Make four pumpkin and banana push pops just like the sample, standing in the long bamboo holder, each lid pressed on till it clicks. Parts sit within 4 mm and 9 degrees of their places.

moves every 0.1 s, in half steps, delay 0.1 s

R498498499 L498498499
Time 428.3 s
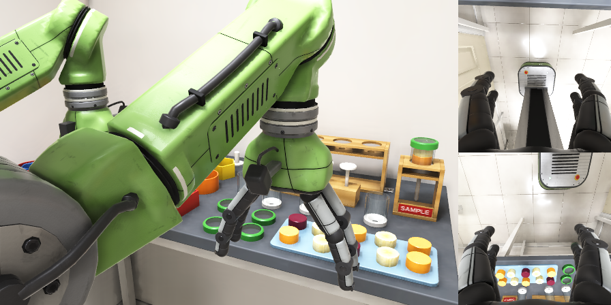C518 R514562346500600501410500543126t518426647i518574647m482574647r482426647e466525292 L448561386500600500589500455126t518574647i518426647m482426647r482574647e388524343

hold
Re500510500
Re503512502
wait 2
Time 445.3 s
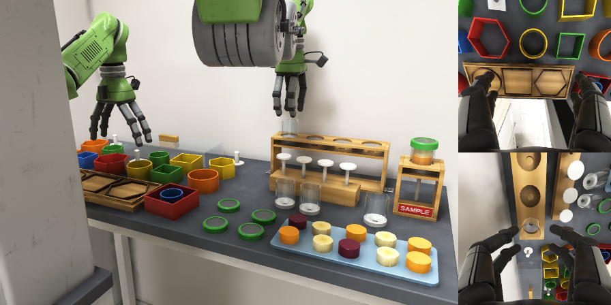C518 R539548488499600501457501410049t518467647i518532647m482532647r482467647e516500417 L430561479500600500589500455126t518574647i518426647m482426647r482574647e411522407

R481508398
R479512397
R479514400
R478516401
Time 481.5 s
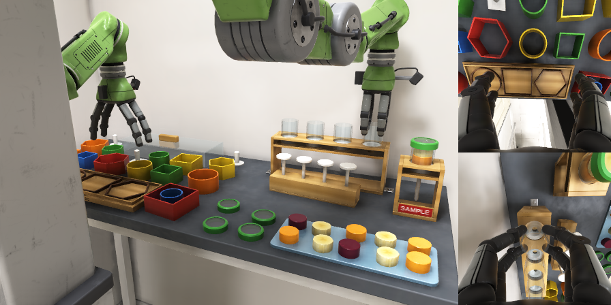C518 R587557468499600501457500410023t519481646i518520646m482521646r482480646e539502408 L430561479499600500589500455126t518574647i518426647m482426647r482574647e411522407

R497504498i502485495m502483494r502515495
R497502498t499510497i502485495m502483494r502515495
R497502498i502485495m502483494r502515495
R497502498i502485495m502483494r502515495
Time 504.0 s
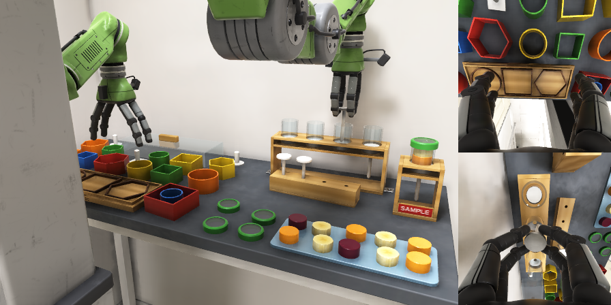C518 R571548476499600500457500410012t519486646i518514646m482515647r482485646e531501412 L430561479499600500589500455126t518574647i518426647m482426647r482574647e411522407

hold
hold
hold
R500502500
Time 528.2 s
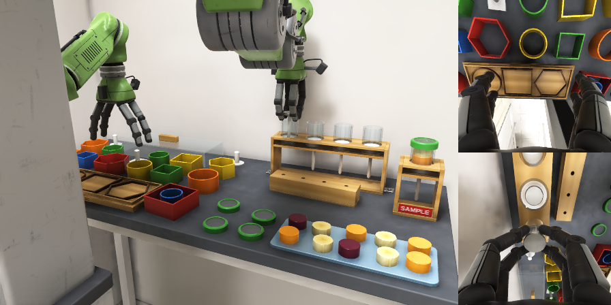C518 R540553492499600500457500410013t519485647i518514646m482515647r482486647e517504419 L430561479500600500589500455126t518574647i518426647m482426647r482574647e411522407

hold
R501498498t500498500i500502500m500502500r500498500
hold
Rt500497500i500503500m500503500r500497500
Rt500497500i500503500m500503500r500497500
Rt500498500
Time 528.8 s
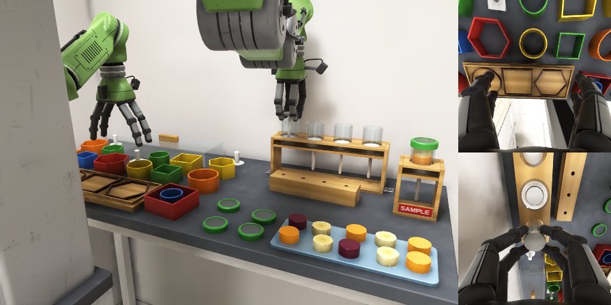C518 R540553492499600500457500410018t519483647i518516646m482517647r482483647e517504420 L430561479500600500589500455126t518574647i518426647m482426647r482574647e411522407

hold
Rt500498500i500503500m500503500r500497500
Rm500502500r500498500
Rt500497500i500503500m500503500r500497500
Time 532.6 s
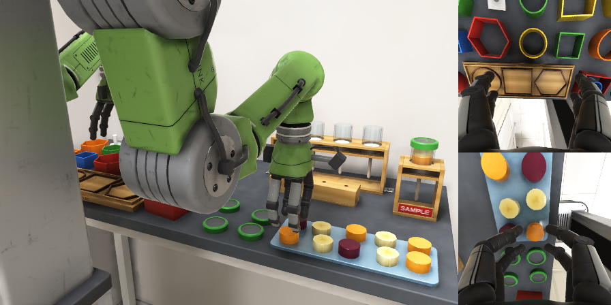C518 R527583405499600501457500410035t519475646i518525647m482525646r482476646e488530340 L430561479500600500589500455126t518574647i518426647m482426647r482574647e411523408

R500502500
hold
hold
R498504499t500502501i500498500m500499501r500501501
R498508499t500502500i500495499m500497500r500503500
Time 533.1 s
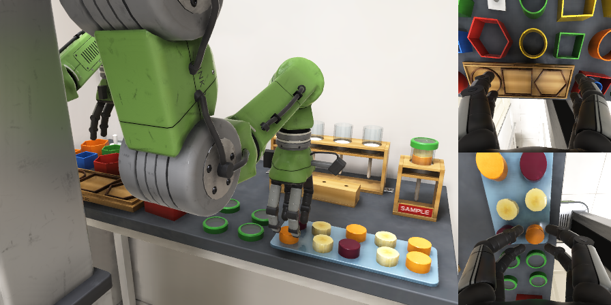C518 R527585405499600501457500410035t519475646i518525647m482525646r482476646e488531340 L430561479500600500589500455126t518574647i518426647m482426647r482574647e411523408

R498514499t500505499i500491498m500492498r500508498
R500518500t500501500i500499500m500499500r500501500
R500516500
R498510499i500504501
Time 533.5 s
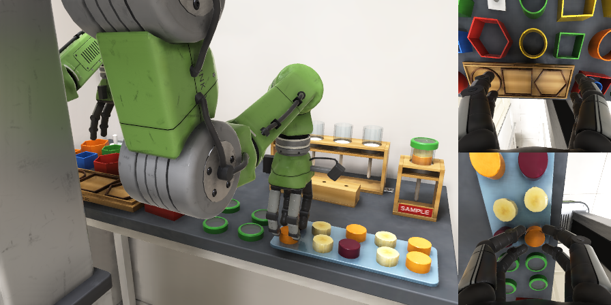C518 R527588405499600500457500410025t519479646i518519646m482520646r482480645e488531340 L430561479500600500589500455126t518574647i518426647m482426647r482574647e411523408

R498506499
Rr500499500
hold
Rt500503500i500497500m500497500r500503500
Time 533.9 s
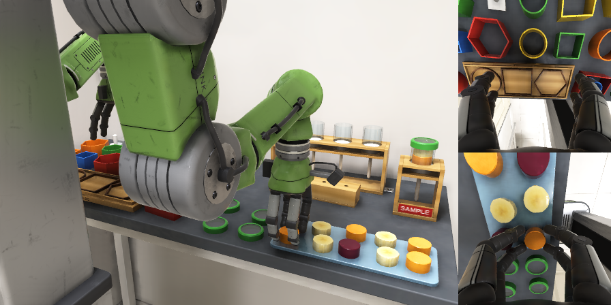C518 R527590405499600501457500410030t519477647i518523646m482523647r482477647e488532339 L430561479499600500589500455126t518574647i518426647m482426647r482574647e411523408

Rt500505500i500495500m500495500r500505500
Rt500505500m500495500
Rt500505500i500495500m500495500r500505500
Rt500505500i500495500m500495500r500505500
Rt500502500i500495500m500499500r500505500
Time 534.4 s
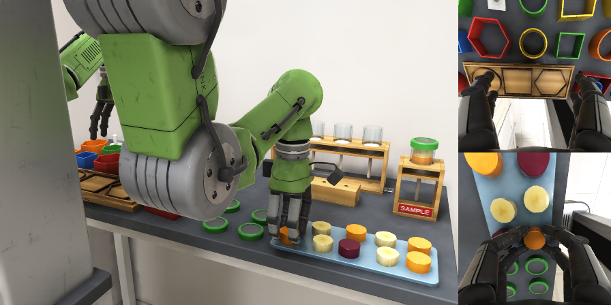C518 R527589405499600501457500410020t519483647i518518647m482518647r482482647e488532339 L430561479499600500589500455126t518574647i518426647m482426647r482574647e411523408

Ri500498499m500497499r500502499
Rt500504498i500494497m500492497r500506497
Rt500506497i500492496m500490496r500508496
hold
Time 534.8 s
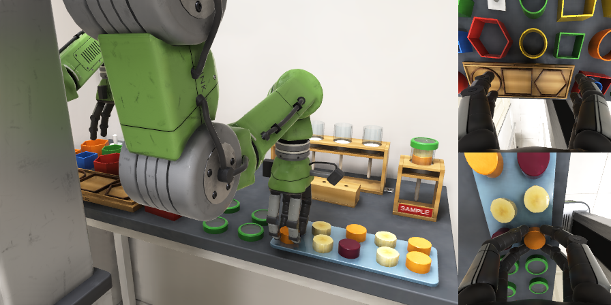C518 R527589405499600501457500410017t519484647i518516646m482517647r482484647e488532339 L430561479500600500589500455126t518574647i518426647m482426647r482574647e411523408

Ri500494498r500507498
R498498499r500505499
R498490499i500496500
R501480498
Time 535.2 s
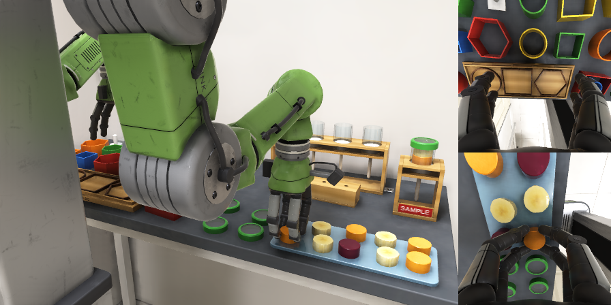C518 R527589405499600501457500410013t519485646i518514645m482515646r482486645e488532339 L430561479499600500589500455126t518574647i518426647m482426647r482574647e411523408

R500464497
R499448502
R501434518
R505428539
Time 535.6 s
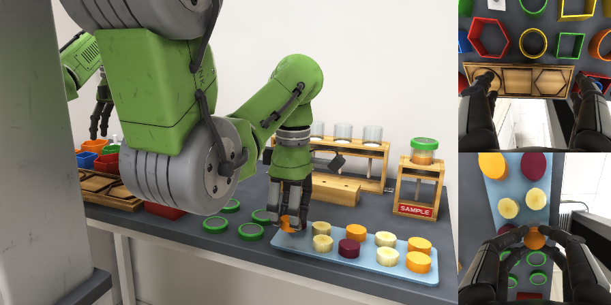C518 R527582405499600501457501410013t519485646i518513646m482515646r482486646e488530340 L430561479499600500589500455126t518574647i518426647m482426647r482574647e411523408

R511438564
R514450582
R515458588
R516460586
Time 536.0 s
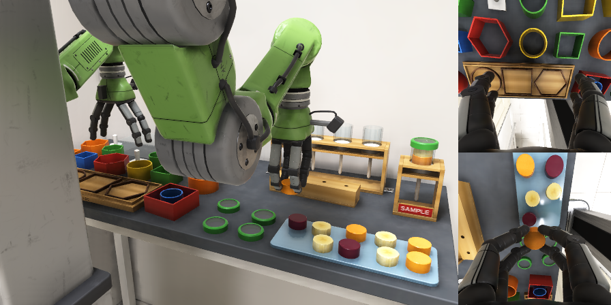C518 R529568418499600500457500410013t519485646i518513646m482515646r482486646e496527353 L430561479500600500589500455126t518574647i518426647m482426647r482574647e411523408

R513460587
R510460587
R512460588
R514458590
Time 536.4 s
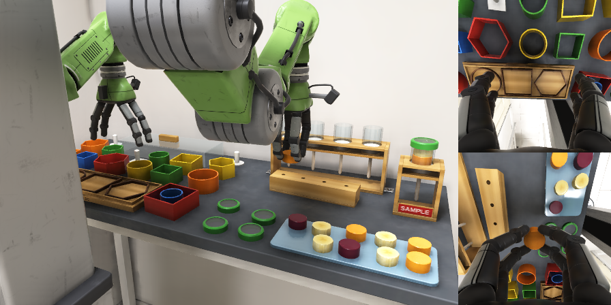C518 R532560438499600500457499410013t519485646i518513646m482515646r482486646e504522372 L430561479499600500589500455126t518574647i518426647m482426647r482574647e411523408

R515456588
R518458588
R516464589
R512470591
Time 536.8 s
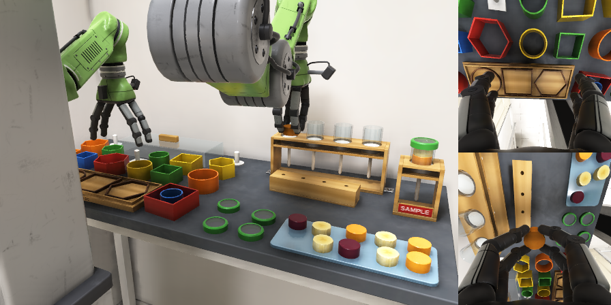C518 R535551458499600499457499410013t519485646i518513646m482515646r482486646e510513391 L430561479499600500589500455126t518574647i518426647m482426647r482574647e411523408

R511476593
R512484591
R513492584
R511500570
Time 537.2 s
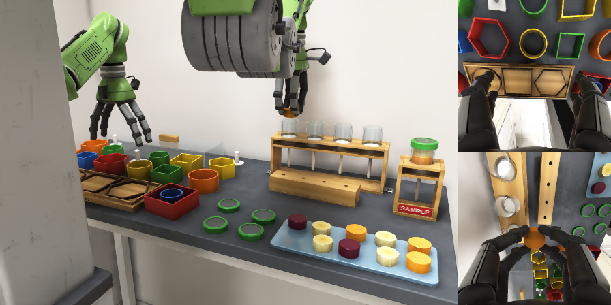C518 R538546479499600499457499410013t519485646i518513646m482515646r482486646e515506410 L430561479499600500589500455126t518574647i518426647m482426647r482574647e411523407

R509514547
R505524527
R503524510
R502518501i501496498m501493498r501504499
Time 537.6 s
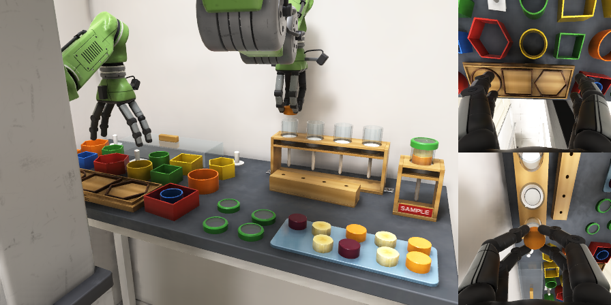C518 R540548491499600499457499410013t519485646i518513646m482515646r482486646e517502420 L430561479499600500589500455126t518574647i518426647m482426647r482574647e411523407

R501510496
Re500474497
Re501470498
Re500468500
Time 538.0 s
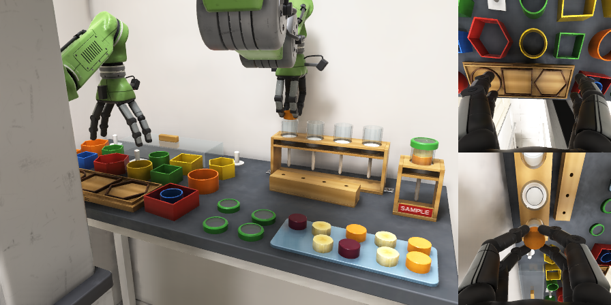C518 R540551492499600500457500410012t519485646i518513646m482515646r482486646e517504420 L430561479500600500589500455126t518574647i518426647m482426647r482574647e411522407

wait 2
R500500497
R500502497
R500502497
R500502497
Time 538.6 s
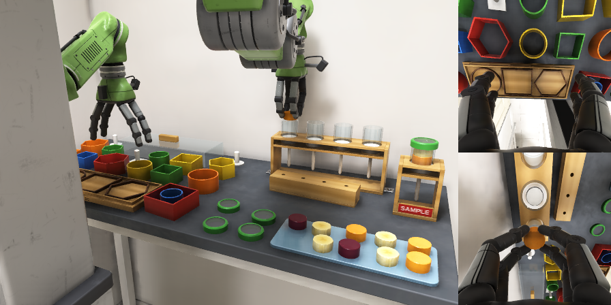C518 R540552492499600500457500410013t519485646i518513646m482515646r482486646e517504420 L430561479500600500589500455126t518574647i518426647m482426647r482574647e411522407

R500504497
R500504497
hold
hold
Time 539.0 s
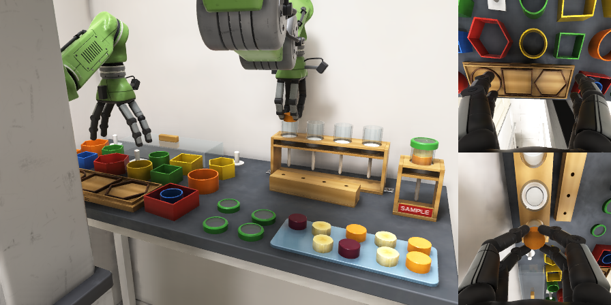C518 R540553492499600500457500410012t519485646i518513646m482515646r482486646e517504419 L430561479500600500589500455126t518574647i518426647m482426647r482574647e411523407

hold
R498498499t499504499i501497499m501494498r501503499
Rt500501500i500499500m500498500r500501500
Rt500499500i500501500m500501500r500499500
Rt500499500i500502500m500501500
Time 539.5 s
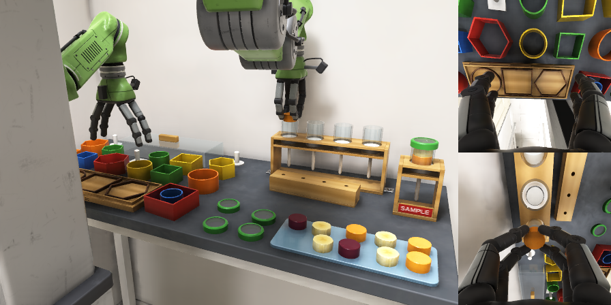C518 R540553492499600501457500410013t519484646i518514646m482516647r482486646e517504420 L430561479500600500589500455126t518574647i518426647m482426647r482574647e411522407

Rt500498500i500502500m500502500r500498500
Rt500498500i500503500m500502500r500497500
Rt500494500i500507500m500506500r500492500
Rt499492500i500508500m500508500r500491500
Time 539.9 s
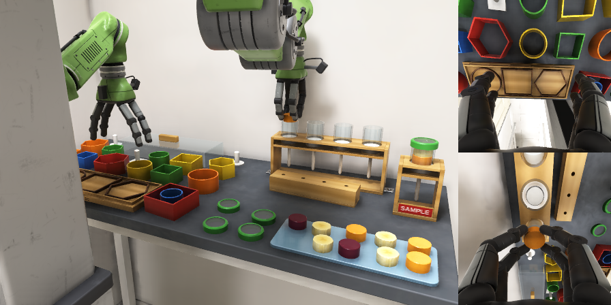C518 R540553492499600501457500410019t519482646i518516646m482518647r482483646e517504420 L430561479500600500589500455126t518574647i518426647m482426647r482574647e411522407

Rt499494500i500507500m500506500
Ri500505501
hold
hold
R499490494
